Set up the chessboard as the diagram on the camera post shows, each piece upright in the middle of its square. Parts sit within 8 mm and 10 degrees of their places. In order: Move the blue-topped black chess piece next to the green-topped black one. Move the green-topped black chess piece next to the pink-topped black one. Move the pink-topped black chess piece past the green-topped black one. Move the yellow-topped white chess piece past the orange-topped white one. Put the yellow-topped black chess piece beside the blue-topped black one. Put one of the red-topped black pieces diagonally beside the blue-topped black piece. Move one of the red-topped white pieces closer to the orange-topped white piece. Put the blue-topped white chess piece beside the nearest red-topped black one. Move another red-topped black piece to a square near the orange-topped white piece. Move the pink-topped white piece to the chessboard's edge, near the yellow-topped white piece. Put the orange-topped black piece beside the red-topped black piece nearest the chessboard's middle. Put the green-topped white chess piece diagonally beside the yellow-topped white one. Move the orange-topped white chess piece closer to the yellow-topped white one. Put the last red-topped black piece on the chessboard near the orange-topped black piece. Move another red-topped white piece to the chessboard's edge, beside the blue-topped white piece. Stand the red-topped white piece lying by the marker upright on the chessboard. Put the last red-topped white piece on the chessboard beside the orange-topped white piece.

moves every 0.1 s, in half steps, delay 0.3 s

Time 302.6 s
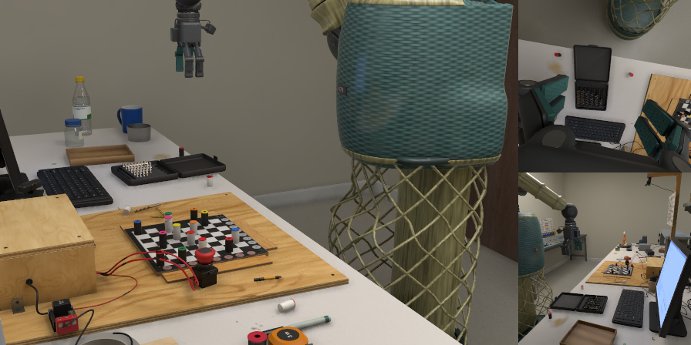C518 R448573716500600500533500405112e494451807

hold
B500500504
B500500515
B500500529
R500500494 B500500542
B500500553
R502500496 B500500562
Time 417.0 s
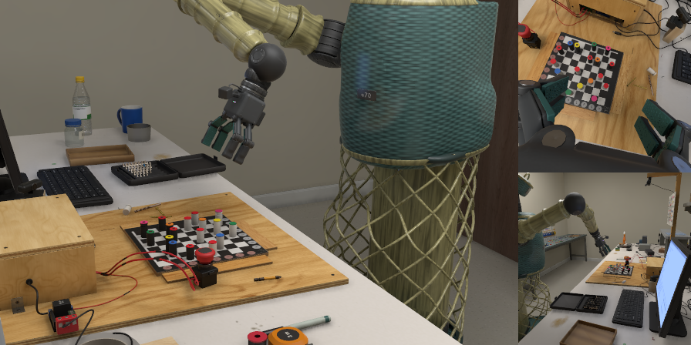C518 R480597608455587477455500589112e442503713

R511488506
hold
hold
R500500500
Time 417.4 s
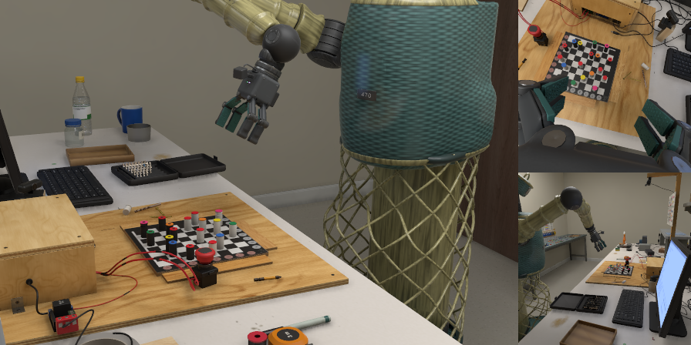C518 R486591612456587478455500589112e443499715

hold
hold
hold
hold
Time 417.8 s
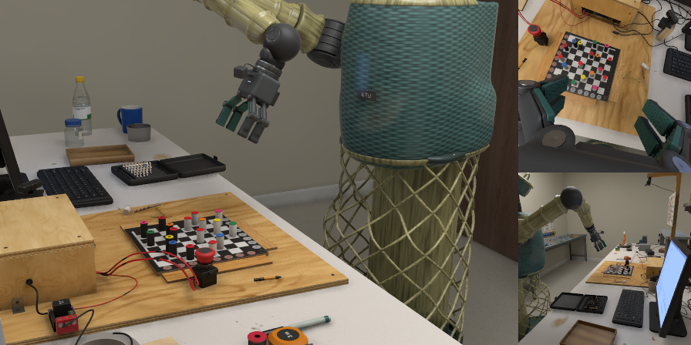C518 R486591612456587478455500589112e443499715

hold
hold
hold
hold
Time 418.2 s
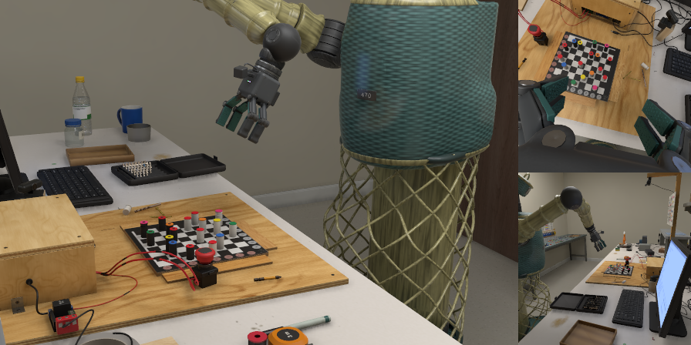C518 R486591612456587478455500589112e443499715

done
